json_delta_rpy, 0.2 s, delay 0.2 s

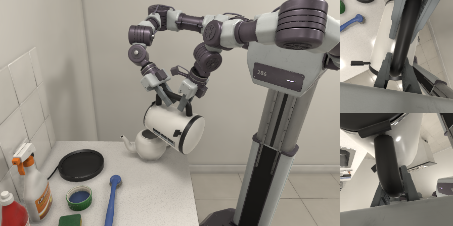R 392 -262 300, -6 76 -65, -100 -9 -1, 24. L 386 -222 295, 1 -35 -94, -100 -10 2, 23. Camera 1037 280 740, -66 -57 -49, -67 74 5

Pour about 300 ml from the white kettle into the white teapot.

{"right": {"position": {"x": 0.1, "y": -0.3, "z": 0.3}, "rotation": {"roll": 0.7, "pitch": 0.4, "yaw": 0.3}, "grip": 0.00}, "left": {"position": {"x": -0.2, "y": 0.4, "z": 0.8}, "rotation": {"roll": 0.5, "pitch": -0.1, "yaw": -0.2}, "grip": 0.00}}
